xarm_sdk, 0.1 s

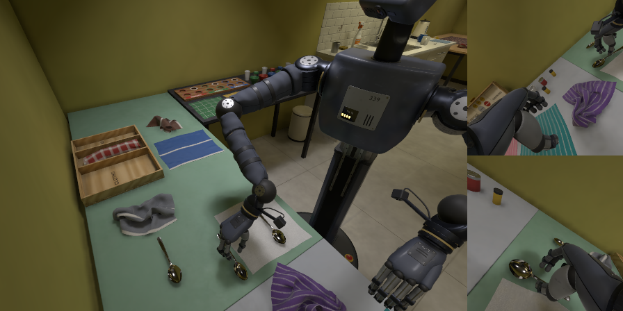R 599 -101 49, 10 7 -99, 95 -30 7, 24, tips 15 27 124, 24 67 126, 6 66 126, -10 40 66, -22 39 60. L 482 251 188, 17 0 -99, -95 27 -16, 60, tips 15 -10 124, 21 -84 126, 4 -84 125, -12 -84 121, -27 -87 109. Base. Camera 890 148 732, -59 -53 -61, -68 74 2
right.set_servo_cartesian([598.5, -101.2, 49.3, 175.9, -5.8, 72.6])
right.set_gripper_position(215)
right.move_thumb(15.1, 27.3, 124.5)
right.move_index(23.8, 66.7, 125.6)
right.move_middle(6.1, 66.5, 125.7)
right.move_ring(-10.0, 40.0, 66.0)
right.move_little(-21.5, 38.7, 59.6)
left.set_servo_cartesian([481.7, 250.9, 187.7, -170.5, 2.6, -105.5])
left.set_gripper_position(529)
left.move_thumb(15.1, -9.6, 124.5)
left.move_index(21.0, -84.2, 125.7)
left.move_middle(4.2, -84.5, 125.4)
left.move_ring(-12.4, -84.4, 121.3)
left.move_little(-27.5, -86.9, 109.1)
base.move(0.0, 0.0, 0.0)

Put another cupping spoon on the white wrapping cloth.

right.set_servo_cartesian([598.4, -101.6, 47.2, 174.4, -5.5, 72.8])
right.set_gripper_position(163)
right.move_thumb(15.1, 32.3, 123.0)
right.move_index(23.3, 63.7, 124.6)
right.move_middle(6.0, 63.5, 124.2)
right.move_ring(-10.1, 40.5, 65.4)
right.move_little(-20.9, 39.1, 58.6)
left.set_servo_cartesian([481.8, 250.9, 187.7, -170.6, 2.6, -105.5])
left.set_gripper_position(531)
left.move_thumb(15.2, -9.5, 124.5)
left.move_index(21.0, -84.4, 125.7)
left.move_middle(4.3, -84.8, 125.3)
left.move_ring(-12.4, -84.4, 121.2)
left.move_little(-27.8, -87.3, 109.0)
